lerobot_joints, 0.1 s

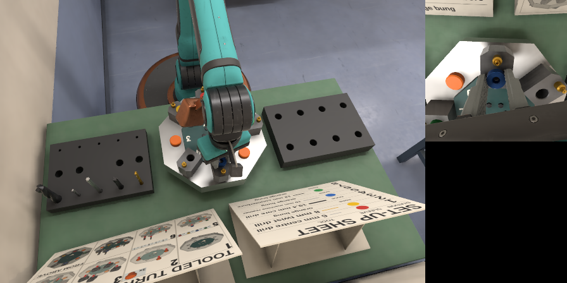R joints -8 -3 106 0 77 163, 616 82 131, 0 0 -100, 43 -90 0, 26. Camera 905 34 777, -47 4 -88, 3 100 3
{"j1.pos": -8.5, "j2.pos": -3.0, "j3.pos": 106.1, "j4.pos": 0.0, "j5.pos": 76.7, "j6.pos": 163.3, "grip.pos": 23}

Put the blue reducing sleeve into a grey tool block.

{"j1.pos": -8.4, "j2.pos": -3.0, "j3.pos": 106.4, "j4.pos": 0.1, "j5.pos": 76.4, "j6.pos": 163.2, "grip.pos": 1}
